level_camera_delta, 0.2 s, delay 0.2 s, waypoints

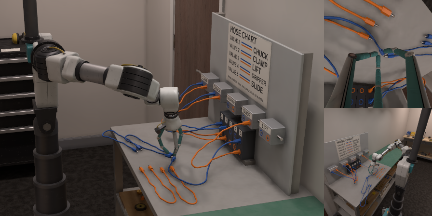R 56 970 2089, 7 96 27, -26 -25 93, 14, tips 0 -7 200, 23 14 200, -5 4 199. Base. Camera 1025, 0 34 94, 100 -1 0

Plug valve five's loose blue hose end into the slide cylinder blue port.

R500510500500499499499t500501500i500500500m500500500 B499501500
